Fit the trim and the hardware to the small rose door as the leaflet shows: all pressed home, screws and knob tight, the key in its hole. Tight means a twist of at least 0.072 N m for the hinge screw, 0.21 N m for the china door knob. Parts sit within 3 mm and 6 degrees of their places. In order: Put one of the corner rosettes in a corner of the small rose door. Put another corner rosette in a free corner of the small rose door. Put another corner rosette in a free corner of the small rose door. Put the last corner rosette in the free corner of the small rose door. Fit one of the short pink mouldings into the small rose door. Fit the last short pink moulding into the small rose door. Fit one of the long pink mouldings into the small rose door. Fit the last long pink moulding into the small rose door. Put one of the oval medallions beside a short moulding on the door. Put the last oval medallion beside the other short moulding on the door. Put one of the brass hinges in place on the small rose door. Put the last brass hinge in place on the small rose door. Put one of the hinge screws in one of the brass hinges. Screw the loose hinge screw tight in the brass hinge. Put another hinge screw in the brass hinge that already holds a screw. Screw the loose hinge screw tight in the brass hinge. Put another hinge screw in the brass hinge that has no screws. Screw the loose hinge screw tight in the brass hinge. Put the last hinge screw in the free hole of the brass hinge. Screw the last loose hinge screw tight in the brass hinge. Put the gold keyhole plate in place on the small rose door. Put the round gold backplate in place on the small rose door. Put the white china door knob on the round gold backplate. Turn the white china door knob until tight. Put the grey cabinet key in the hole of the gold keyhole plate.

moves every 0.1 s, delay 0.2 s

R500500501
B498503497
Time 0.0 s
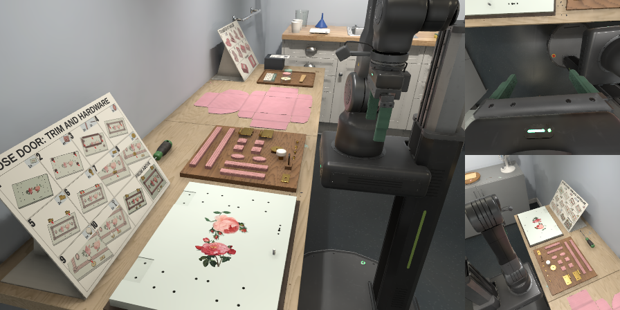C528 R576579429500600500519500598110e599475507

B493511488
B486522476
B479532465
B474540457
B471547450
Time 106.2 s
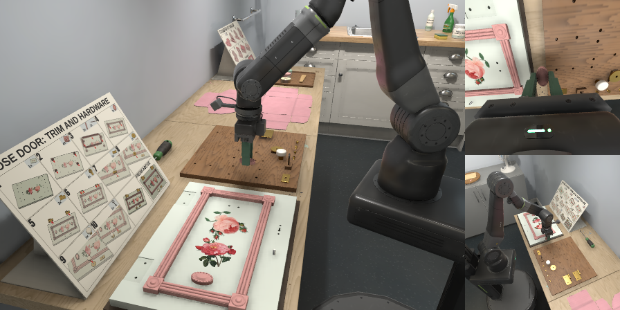C528 R509620462500600501524499597024e564488449

R486505454
R488510461
R492513471499501500500
R496511485
R499506495
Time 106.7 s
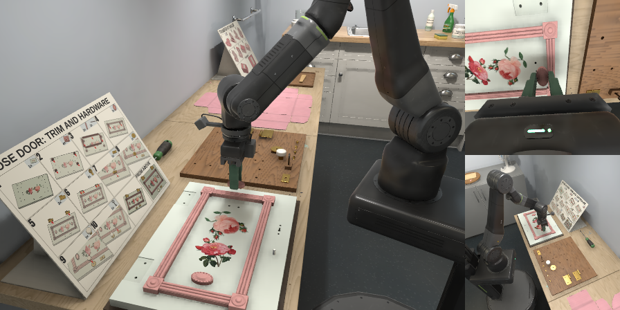C528 R502624439500600501525499597024e558492437

R500502499
hold
R501500501
hold
hold
hold
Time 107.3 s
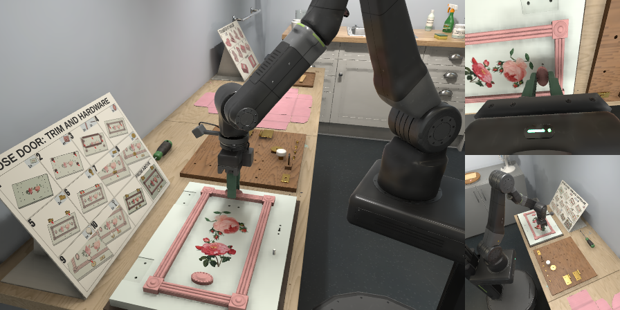C528 R501626438500600500525500597024e557493436

hold
R501499501
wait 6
R501509501500499500500
R501517501
R501516500
R501511500
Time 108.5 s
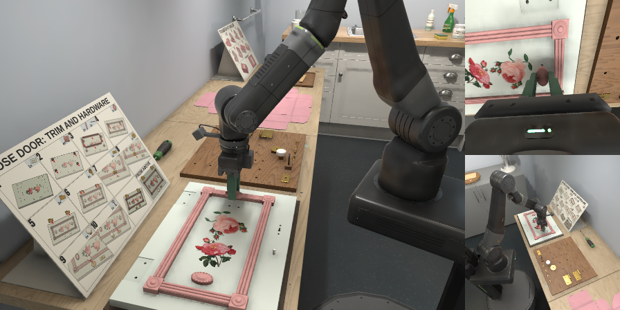C528 R501630438500600500524500597024e554495435

R502508501
R501506501
R501506500
R501507500
R501504501
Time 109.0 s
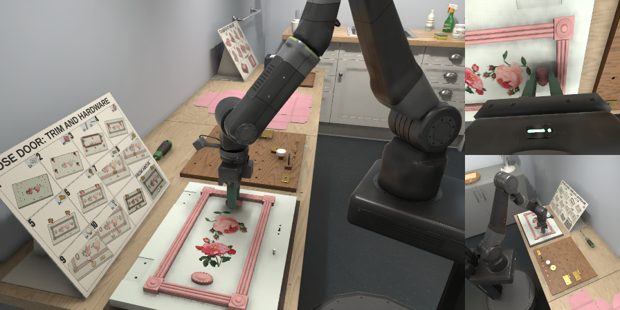C528 R501635438500600500524500597024e550498434

hold
hold
R501501501500500500515
R501500500500500500509
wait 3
R501497501
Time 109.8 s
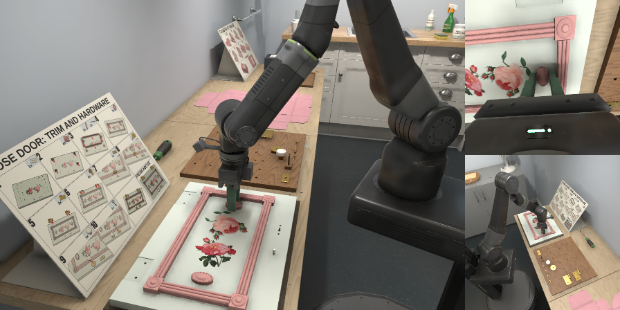C528 R501636438500600500524500597033e550498434

R501490501
R502483503
R505478516
R508476531500500500514
R511484543
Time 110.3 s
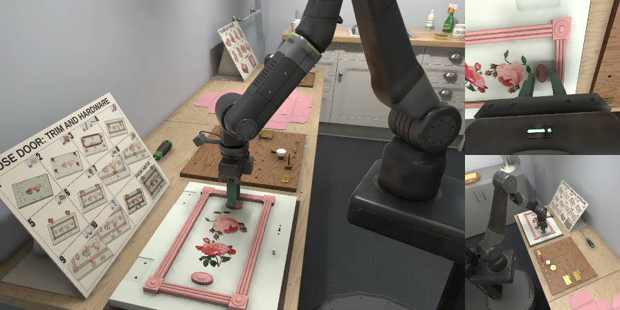C528 R502629441500600500524500597033e555494437

R513493550
R513498553
R514499553
R514499553
R513500553
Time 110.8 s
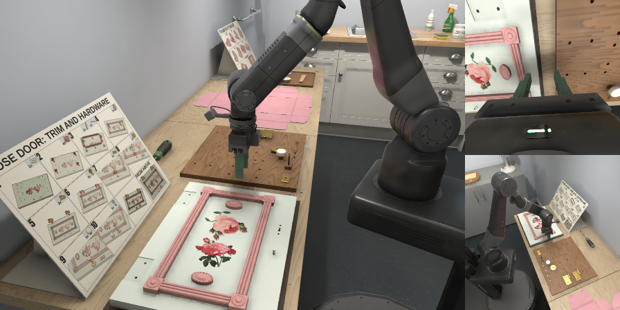C528 R508625468500600499524501597047e559490452

R513500554
R513500554
R513499553
R513499553501499500500
R514500553
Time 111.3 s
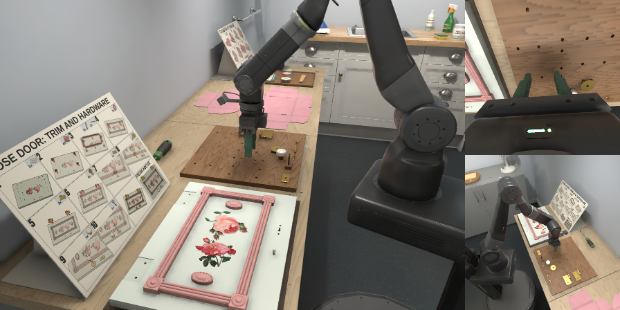C528 R515625497500600499524501597047e560491468

R513500553
R513500553
R514500553
R513502552
R512504550
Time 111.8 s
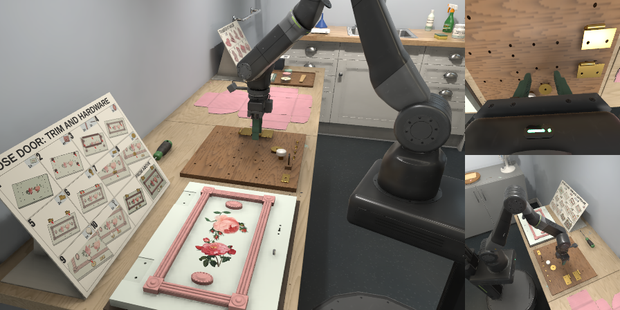C528 R522625527500600499523501597047e561495484

R511509542
R509512531
R505510517
R502507506
R500503500
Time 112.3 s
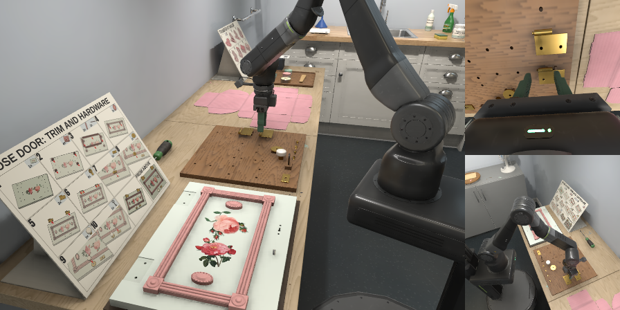C528 R526630548500600499523501597047e561501497

hold
hold
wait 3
R500500498
hold
hold
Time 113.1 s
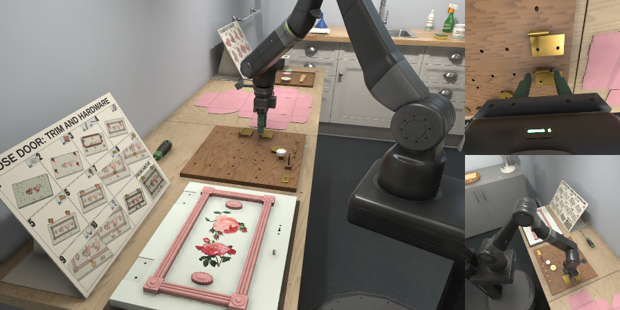C528 R526631548500600500523500597047e560502498

R501499499
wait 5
R500504499
R500509499500501501500
R500509499
R501506499
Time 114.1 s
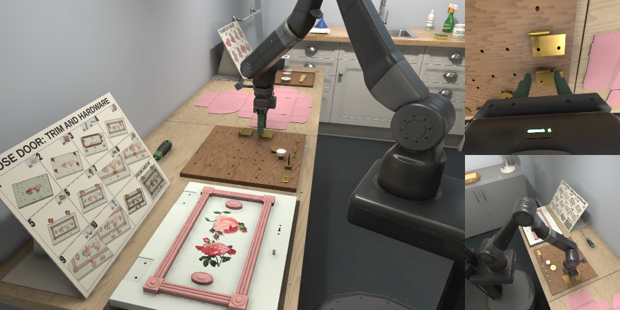C528 R526632547500600500523500597047e559503498

hold
hold
R501499500500500500460
R500500500500500500460
R500500499500500500460
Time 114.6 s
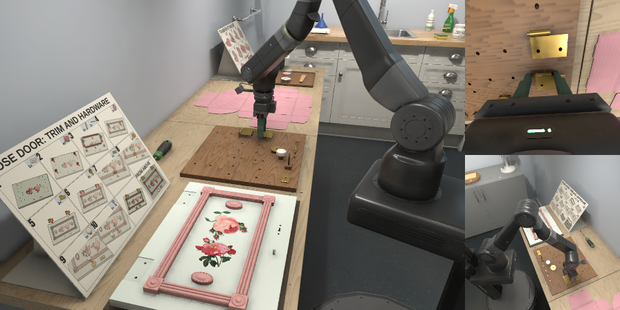C528 R526635547499600500524500597047e559504499

hold
hold
R501499500500500500490
R501499500500500500490
R501499499500500500490
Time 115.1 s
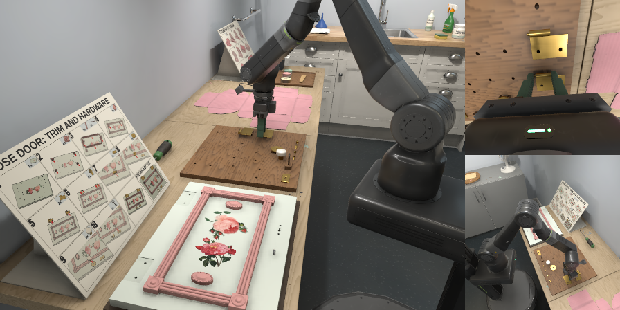C528 R526635547499600500524500597036e558504499

hold
R500499499
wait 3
R501491499
R500482497
R493479484
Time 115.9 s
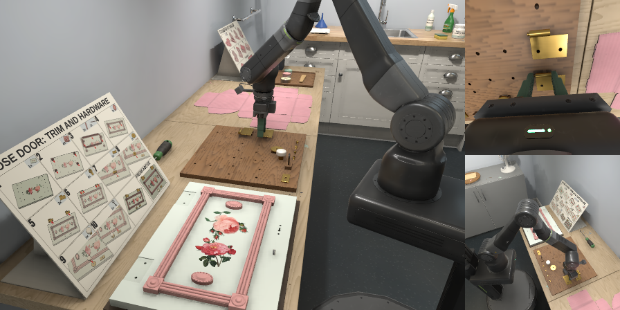C528 R526635547500600500524501597036e559503498

R485481469
R480487458
R478494452
R477498451500500500500
R478500451
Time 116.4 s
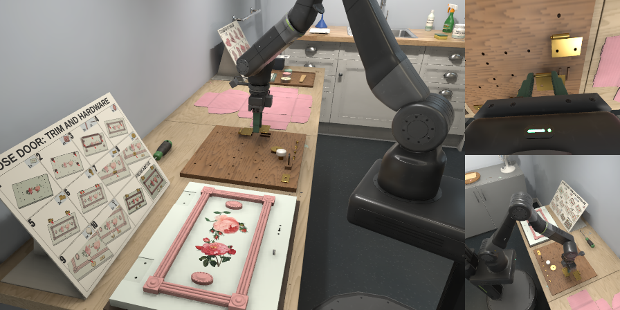C528 R519626533500600500524500597036e559497486

R477499451
R478499451
R478499451
R477499451
R477499452
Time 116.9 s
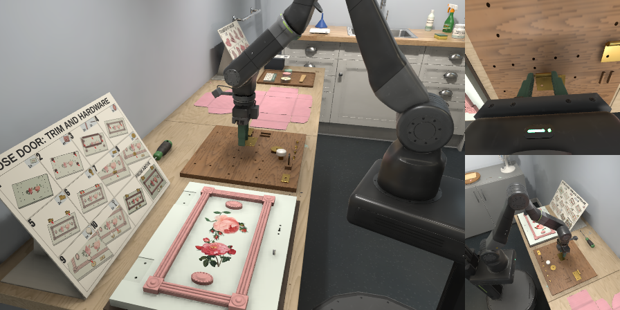C528 R506626505500600500524500597036e554495470

R477500452
R478500452
R478499451
R478499452
R477499452
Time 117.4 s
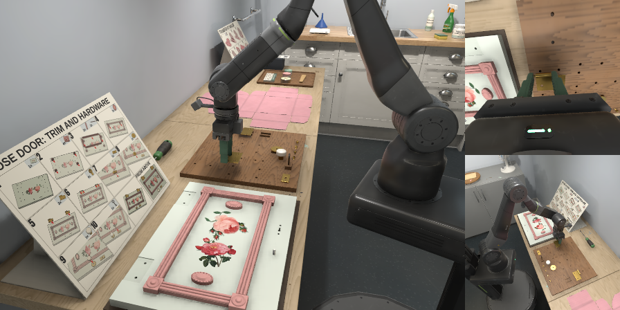C528 R493626478500600500524500597036e549497455

R477499452
R478499452
R479499452
R478499452
R478499452
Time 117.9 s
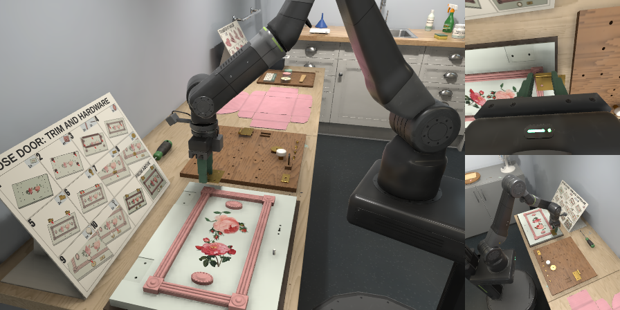C528 R480626451500600500524500597036e544502441

R478499452
R478499452
R478499452
R478499452
R478499452
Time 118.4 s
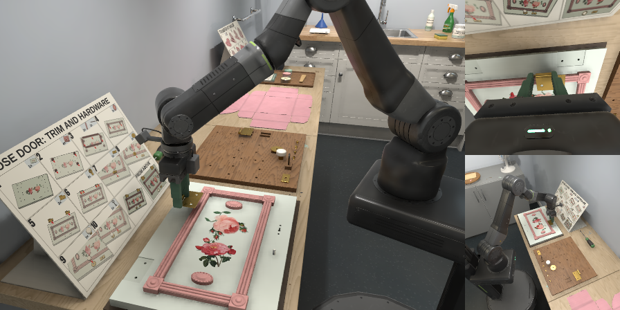C528 R468626424500600500524500597036e539510427

R478499452
R478499452
R478502453
R479506455
R483512463
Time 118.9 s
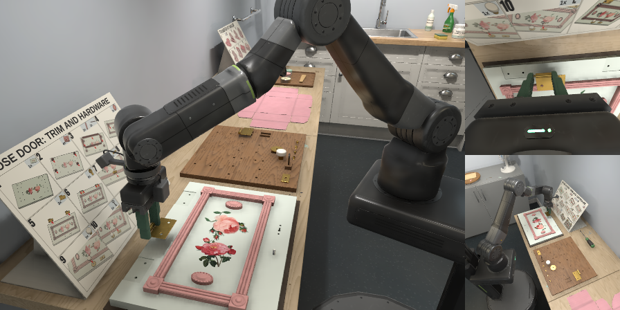C528 R455626396500600500524500597036e533523413

R488515474
R494512487
R499507496
R501503500
hold
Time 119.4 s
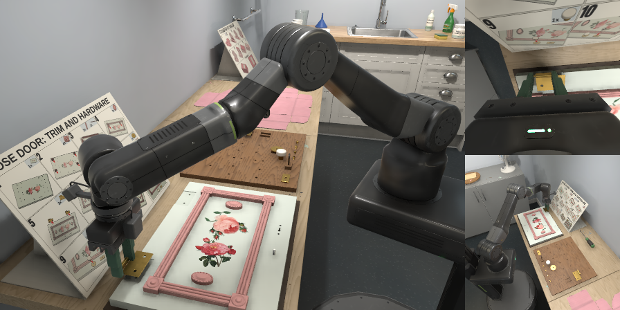C528 R447633381500600500524500597036e529536406

hold
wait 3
R502498501
hold
hold
hold
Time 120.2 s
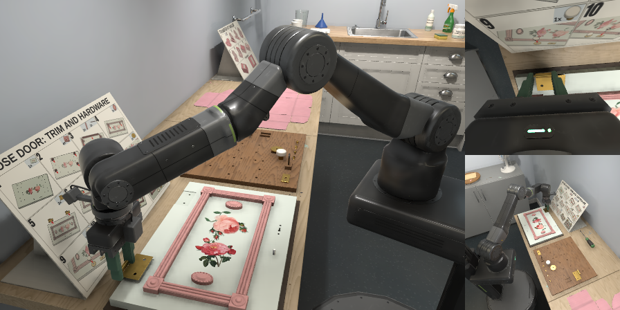C528 R448633382500600500524500597036e529536406

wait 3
R501500500498500502500
R500501500497500504500
R500501500498500503500
R501502500
R501502501
R502500502
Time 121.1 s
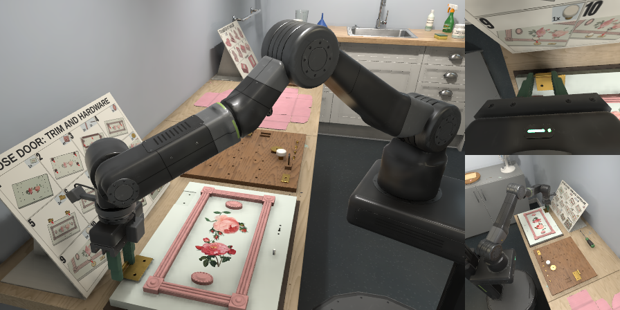C528 R447634381496600497524504597036e529534407

R502500502502500500500
R502500501504501499500
R502500500
R502500500501500500500
hold
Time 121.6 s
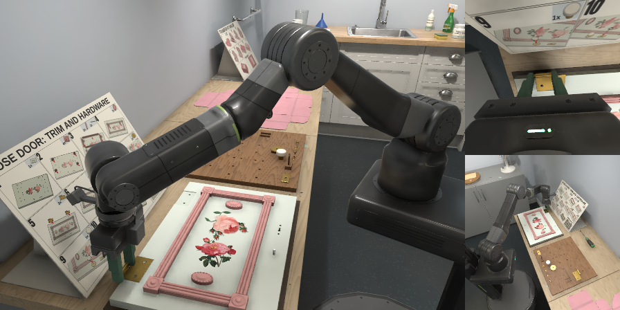C528 R448635382497600501525500597036e529535406

R502500500
hold
hold
R501499500500500500514
R501499501500500500509
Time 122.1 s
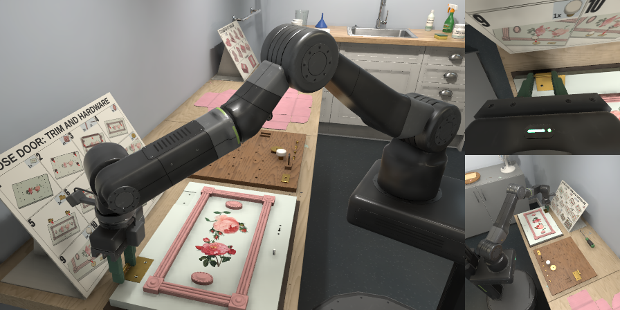C528 R448636382497600501524500597036e529535406

R501498501
hold
hold
R501499500
hold
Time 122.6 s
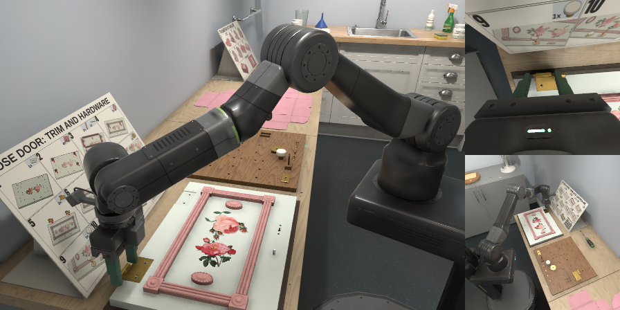C528 R448635382497600501524500597045e529535406

R501498500
R501491500
R502482503
R507476515
R512476529500500500505
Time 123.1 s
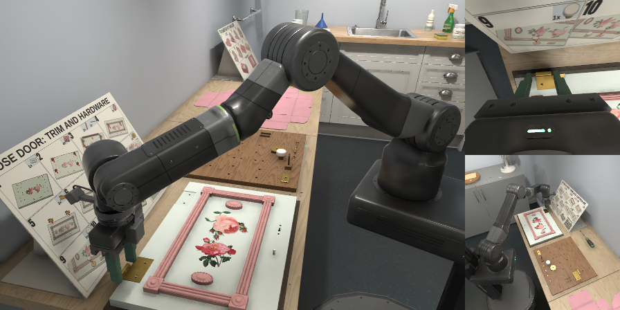C528 R448632382497600501524500597045e530533406

R515483541
R518493547
R519498550500500500497
R520498550
R520499550
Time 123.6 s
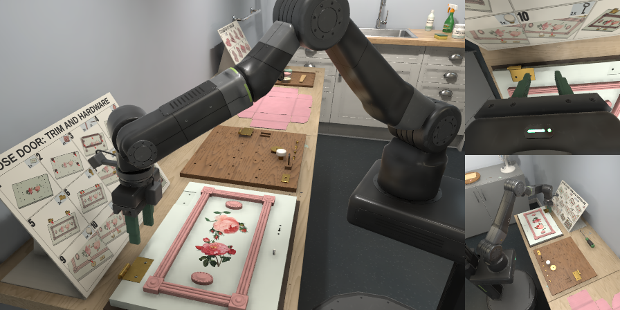C528 R456625404497600500524500597050e535517419

R519499550500500499500
R519499550
R519499550
R519499550
R520499550
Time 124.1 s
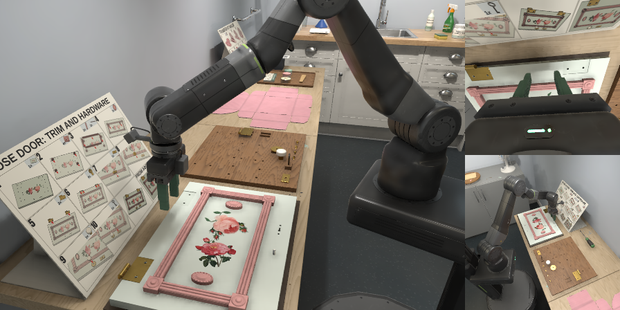C528 R465625432498600500524501597047e539508433

R519499550
R519499550
R519499550501500499500
R519499550
R519499550
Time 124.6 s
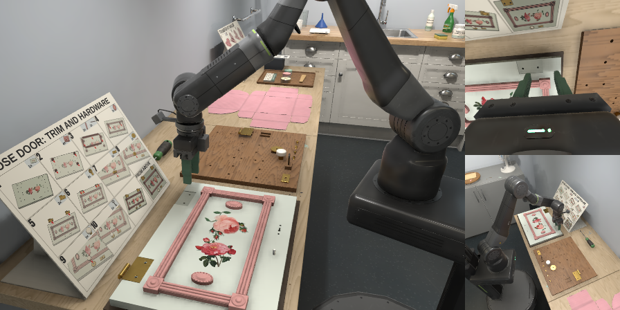C528 R475625460498600500524500597047e543502448

R520499550
R520499550
R519499550500500500500
R519499550
R519499550
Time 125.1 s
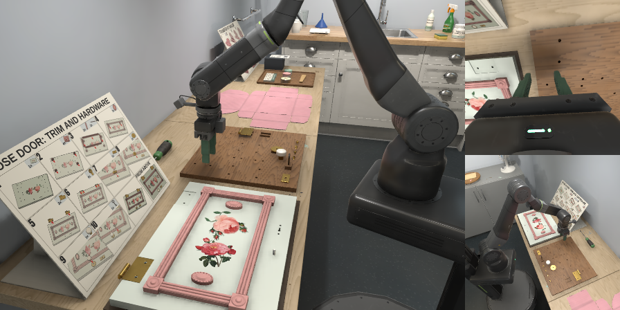C528 R485625488498600500524500597047e546500462

R519499550
R519499550
R519499550
R519499549501500499500
R519500549
